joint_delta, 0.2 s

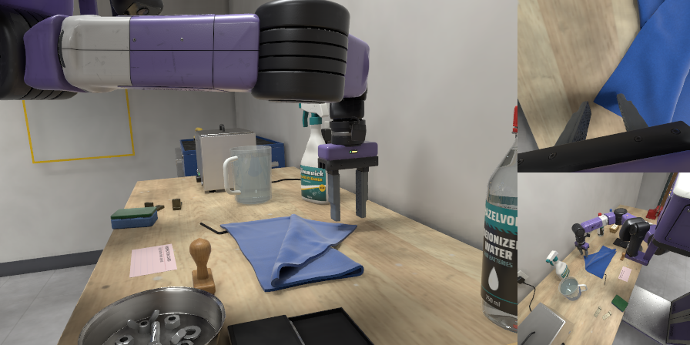R joints 36 85 -93 97 85 -88 -30, 836 85 915, 0 0 -100, -100 -1 0, 46. Torso joints 408. Camera 500 -585 1140, 22 96 -18, 97 -23 -5

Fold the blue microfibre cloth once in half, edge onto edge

R499488491496486508498500
